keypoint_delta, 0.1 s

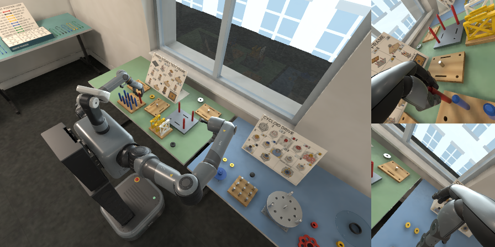R 225 902 659, 0 100 0, 68 0 73, 96, tips 17 -13 122, 29 106 123, 6 107 125, -18 107 121. L -352 1096 1187, 0 100 0, -100 0 -5, 9, tips 17 -32 124, 25 -60 125, 6 -55 125, -13 -40 66. Base. Camera 1207, 2 78 63, 100 -3 0

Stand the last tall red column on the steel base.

R500500500 L500500500509500501491500500t501485495i500505498m500505497r500500498
